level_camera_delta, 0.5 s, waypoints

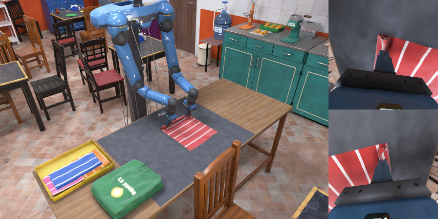R -12 1134 1492, -18 96 20, -63 -27 73, 2. L 142 1135 1619, -18 96 21, 63 28 -73, 2. Base. Camera 1981, -2 56 83, 100 3 0

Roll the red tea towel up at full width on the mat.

R514510483503500502501 L515509483503500502501 B500500500
